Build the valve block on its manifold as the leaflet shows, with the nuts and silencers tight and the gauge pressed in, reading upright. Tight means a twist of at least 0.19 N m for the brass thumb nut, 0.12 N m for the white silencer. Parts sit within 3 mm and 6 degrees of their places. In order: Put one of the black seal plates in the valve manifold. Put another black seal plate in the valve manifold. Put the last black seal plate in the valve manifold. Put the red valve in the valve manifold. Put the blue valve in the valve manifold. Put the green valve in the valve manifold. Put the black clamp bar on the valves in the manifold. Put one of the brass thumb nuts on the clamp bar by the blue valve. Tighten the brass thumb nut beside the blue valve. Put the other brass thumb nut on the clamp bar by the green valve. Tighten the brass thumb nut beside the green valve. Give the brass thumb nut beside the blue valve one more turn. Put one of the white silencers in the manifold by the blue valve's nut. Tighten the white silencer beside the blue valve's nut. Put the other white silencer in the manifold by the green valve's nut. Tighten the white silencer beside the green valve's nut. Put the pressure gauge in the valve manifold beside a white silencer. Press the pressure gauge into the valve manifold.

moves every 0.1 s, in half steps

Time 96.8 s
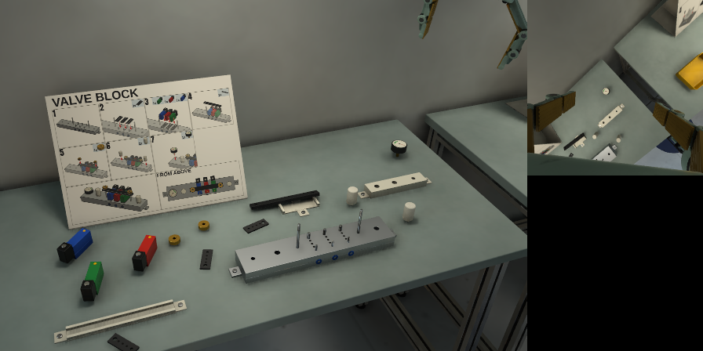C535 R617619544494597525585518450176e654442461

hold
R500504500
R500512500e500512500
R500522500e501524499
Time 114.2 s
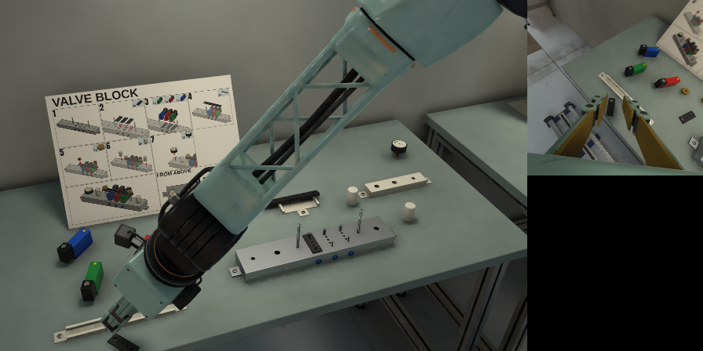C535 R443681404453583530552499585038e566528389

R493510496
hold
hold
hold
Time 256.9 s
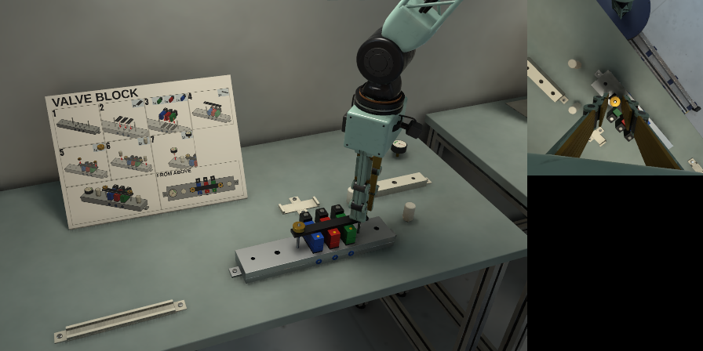C535 R556676473499600500458500409033e617496440

R500502500500422500500
R500500500500422500500
R500500500500420500500
R500500500500422500500
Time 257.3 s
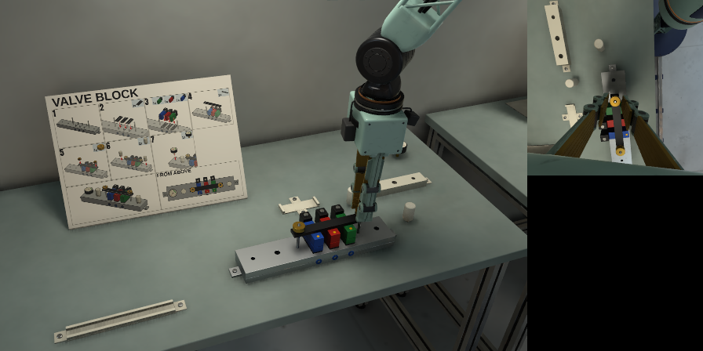C535 R556676473500600499518500402033e617496440

R500500500500422500500
R500500500500422500500
R500500500500422500500
R500500500500422500500
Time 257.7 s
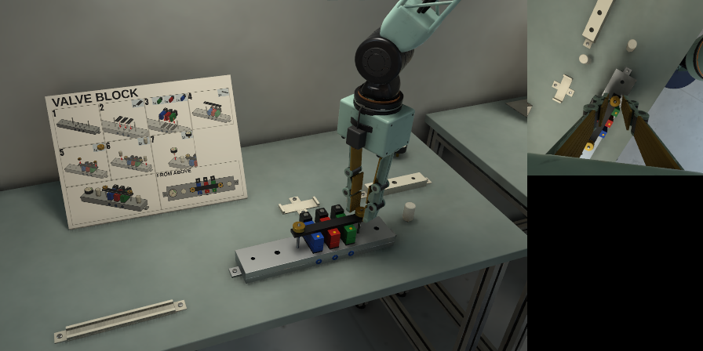C535 R556676473500600499565499424033e617496441

R500500500500420500500
R500500500500420500500
R500500500500422500500
R500500500500422500500
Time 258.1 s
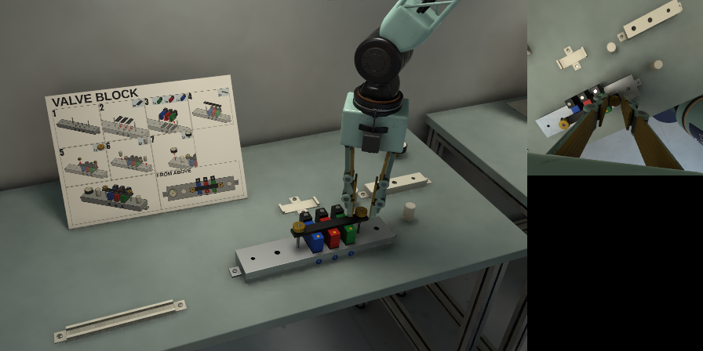C535 R556676473500600499597499475033e616496440

R500500500500422500500
R500500500500422500500
R499500501500422500500
R499500501500432500500
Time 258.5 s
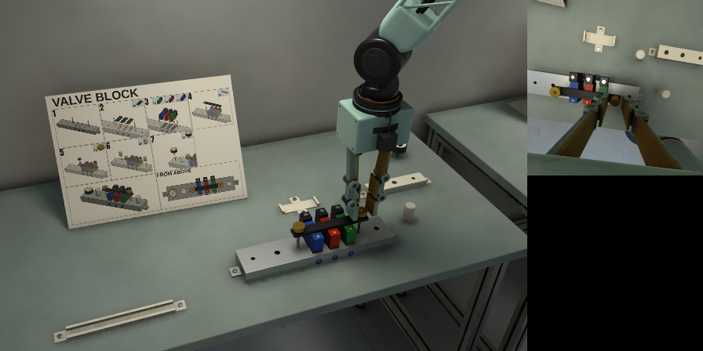C535 R556676473501600500594499535033e616496440

R500500500500462500500
hold
hold
R500500500500500500467
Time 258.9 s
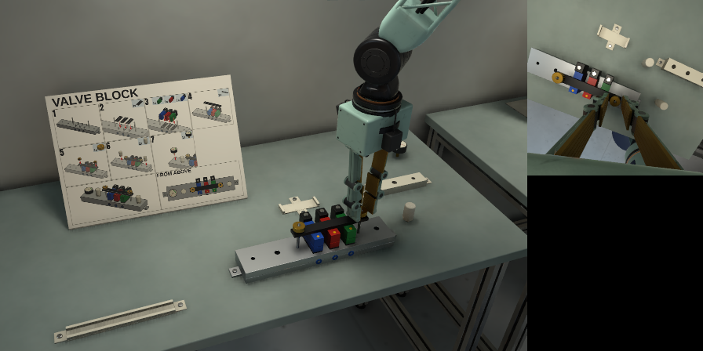C535 R556676473501600500582499557033e616496440

hold
hold
hold
hold
hold
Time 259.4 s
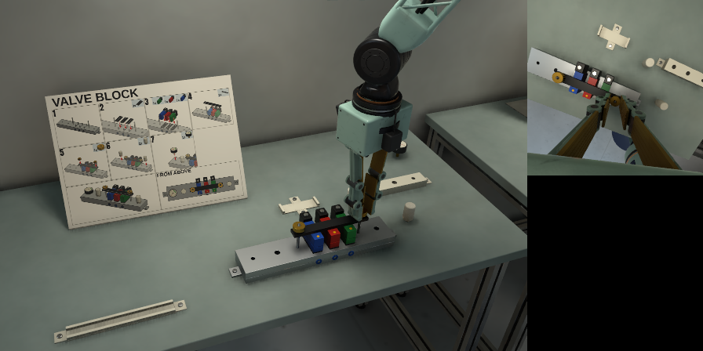C535 R556676473501600500582499557024e616496440

R501500501500510500500
R501500501500540500500
R501500501500568500500
R501500501500580500500
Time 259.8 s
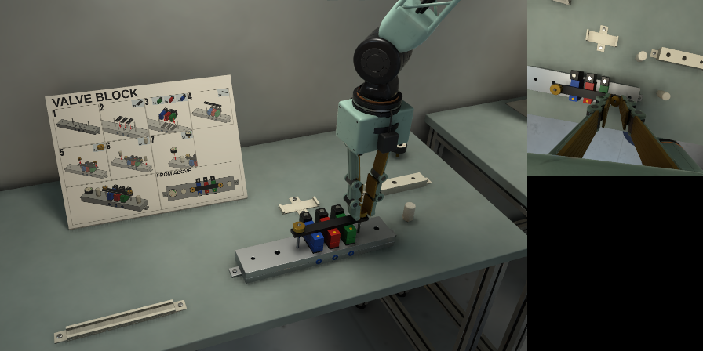C535 R556676473501600500595499532023e616496440

R501500501500580500500
R501500501500580500500
R501500501500580500500
R501500501500580500500
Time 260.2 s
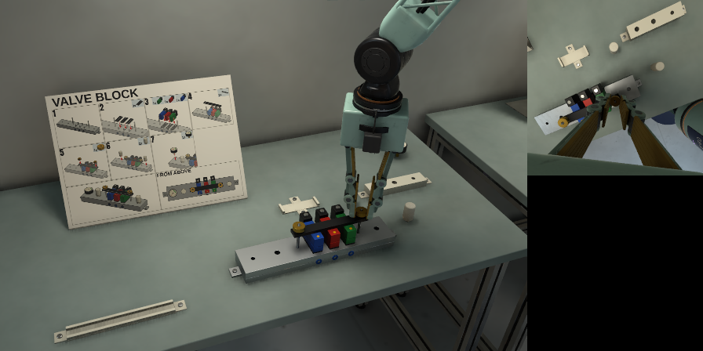C535 R556676473500600499598499479023e616496441

R501500501500580500500
R501500501500580500500
R501500501501580499500
R501500501501580499500
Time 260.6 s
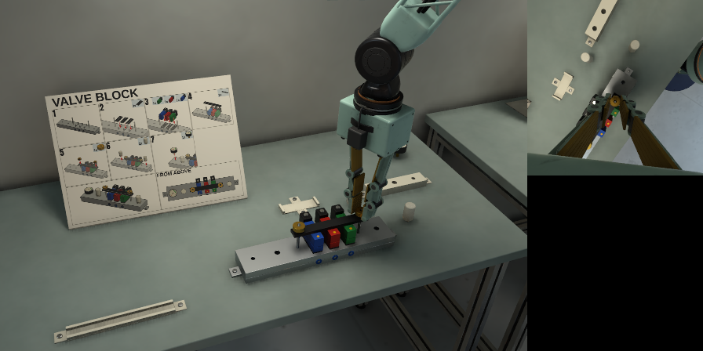C535 R556676473500600499563499422023e617496441

R501500501500580500500
R501500501500580500500
R501500501500580500500
R501500501501580499500
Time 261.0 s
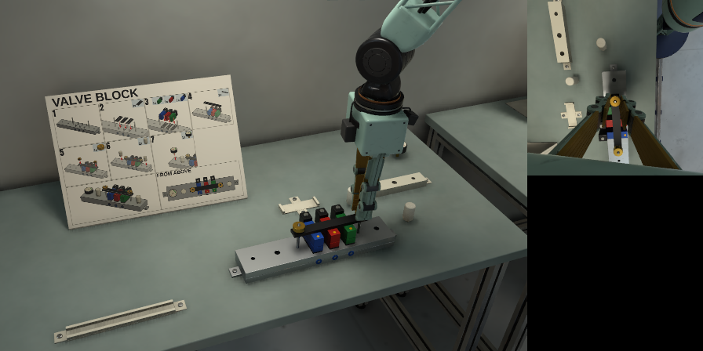C535 R556676473499600499507500400023e617496441

R501500501500580500500
R501500501500580500500
R501500501500580500500
R501500501500578500500
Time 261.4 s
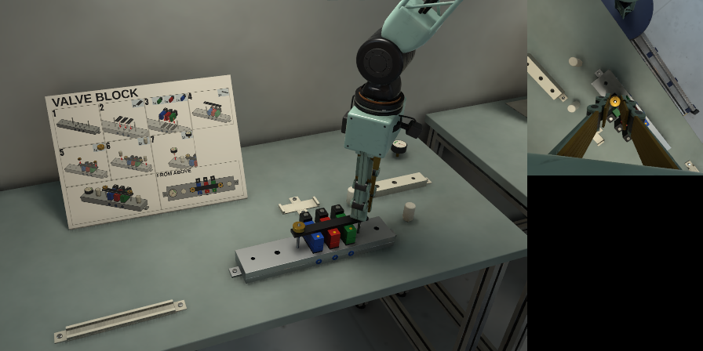C535 R556677473499600500448500414023e617496440

R501500501500578500500
R500500500500580500500
R500500500500580500500
R501500501500580500500
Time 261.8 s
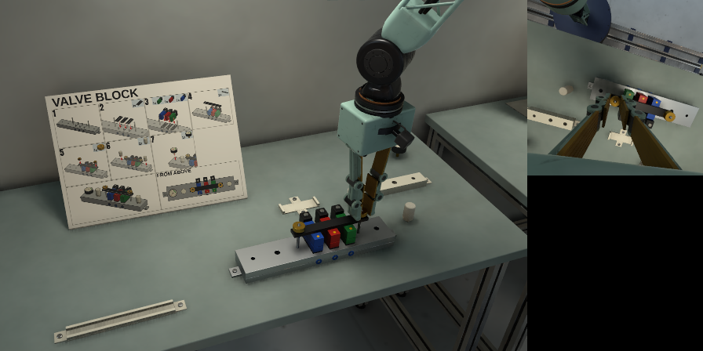C535 R556677473499600500409500460023e617496440

R501500501500578500500
R501500501500578500500
R500500500500578500500
R500500500500580500500
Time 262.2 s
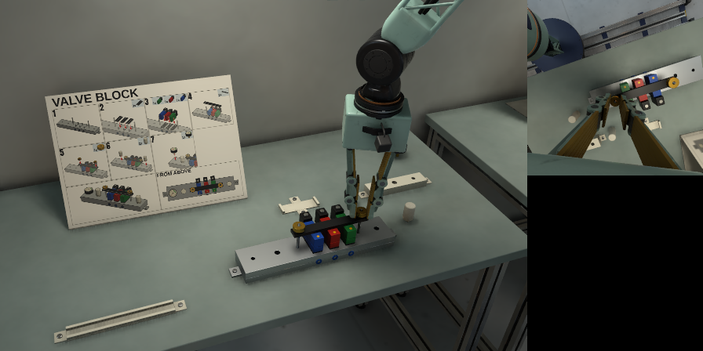C535 R556677473500600501402500519023e617496440

R500500500500580500500
R501500501500578500500
R501500501500578500500
R501498501500578500500
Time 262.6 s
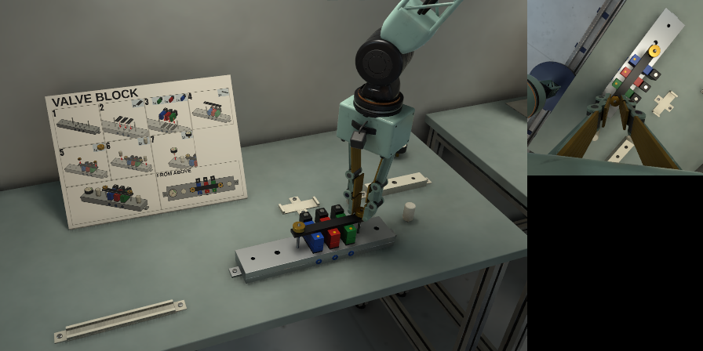C535 R556677473500600501430500572023e616496440

R500498500500578500500
R500498500500578500500
R500498500500578500500
R501498501500580500500
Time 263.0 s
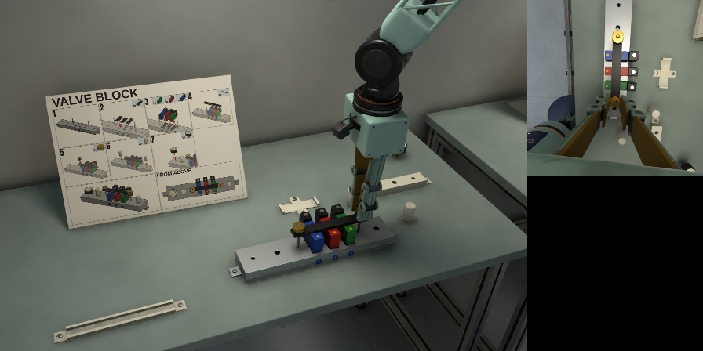C535 R556677473501600501484500599023e616496440

R501498501500580500500
R501498501500564500510
R500498500500530500500
R500498500500506500500
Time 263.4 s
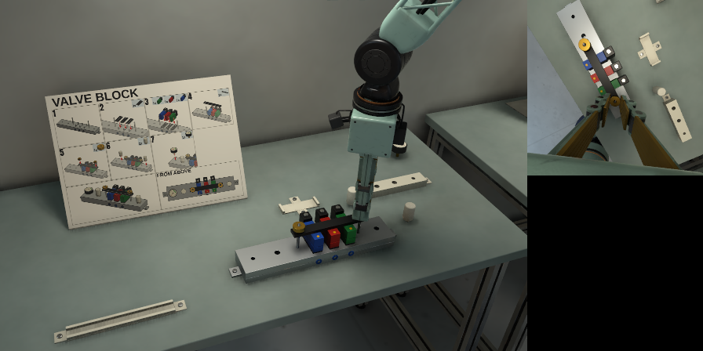C535 R556677473501600500528500596030e616496440

R500500500
hold
hold
hold
R500500500500466500500
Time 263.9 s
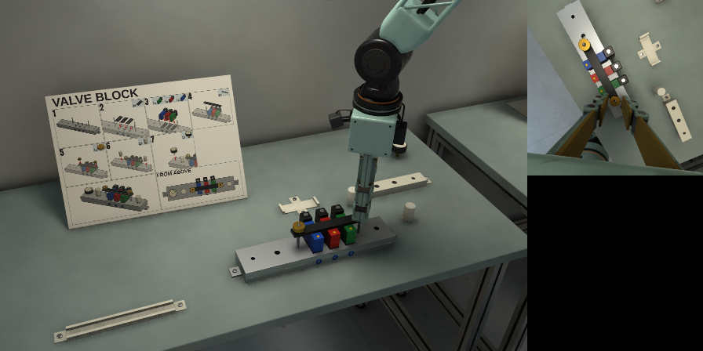C535 R556677473501600500525500597033e616496440

R500500500500432500500
R500500500500422500500
R500500500500422500500
R500500500500422500500
